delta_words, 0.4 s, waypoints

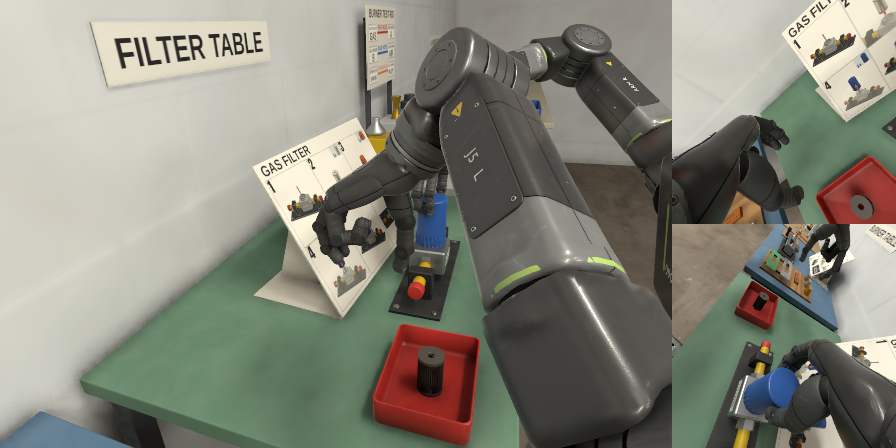R 166 302 730, 0 100 0, -57 0 -82, 49, tips 16 14 124, 24 78 125, 6 78 126, -10 43 56, -22 42 51. L 25 241 430, 0 100 0, 89 0 -46, 60, tips 15 -10 124, 24 -84 125, 7 -84 125, -10 -40 66, -21 -39 60. Base. Camera 459, -2 42 91, 100 5 0

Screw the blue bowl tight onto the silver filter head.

R right 1 down 3 away 1 ccw 26 open 12t499492500i500508500m500508500r500499502l500499502 L right 0 tipaway 0 open 1t500500500i500500500m500500500r500500499l500500500 B500500500
